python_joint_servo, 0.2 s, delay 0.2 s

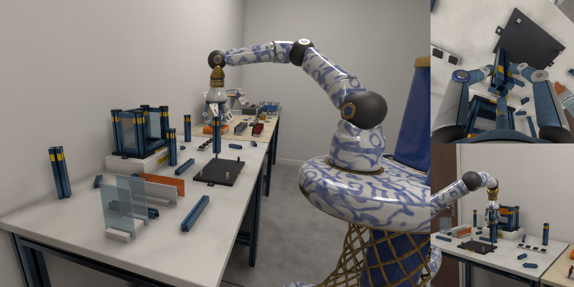R joints -99 -55 -103 86 -54 82 -68, 460 -310 179, -1 0 -100, 39 92 0, 30, tips 0 -23 147, 21 11 148, -20 11 147. Torso joints 595. Base. Camera 538 603 355, -8 -96 -28, -100 8 1
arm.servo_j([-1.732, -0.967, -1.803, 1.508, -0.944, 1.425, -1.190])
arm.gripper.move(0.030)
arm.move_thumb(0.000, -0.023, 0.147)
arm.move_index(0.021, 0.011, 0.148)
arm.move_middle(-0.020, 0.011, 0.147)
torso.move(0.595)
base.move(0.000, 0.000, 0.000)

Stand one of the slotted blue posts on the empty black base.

arm.servo_j([-1.734, -0.983, -1.817, 1.524, -0.959, 1.401, -1.181])
arm.gripper.move(0.016)
arm.move_thumb(0.000, -0.018, 0.145)
arm.move_index(0.005, 0.005, 0.141)
arm.move_middle(-0.005, 0.007, 0.141)
